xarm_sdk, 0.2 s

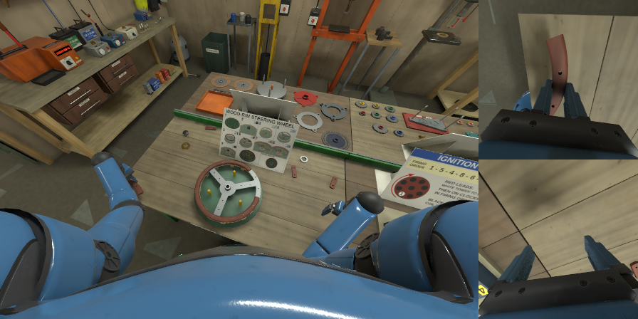R 269 -439 100, 0 0 -100, 56 83 0, 94. L 485 573 54, 0 0 -100, 87 -49 0, 25. Base. Camera 100 -2 848, 55 -1 -83, -2 -100 0
right.set_servo_cartesian([268.6, -438.8, 99.7, -179.9, 0.0, 146.1])
right.set_gripper_position(850)
left.set_servo_cartesian([485.3, 572.7, 54.3, -180.0, -0.2, 60.5])
left.set_gripper_position(230)
base.move(0.0, 0.0, 0.0)

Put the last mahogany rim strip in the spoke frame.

right.set_servo_cartesian([268.8, -438.5, 99.8, -179.9, 0.0, 146.1])
left.set_servo_cartesian([485.6, 573.3, 54.7, -180.0, -0.2, 60.5])
left.set_gripper_position(4)
base.move(0.1, -0.1, 0.0)
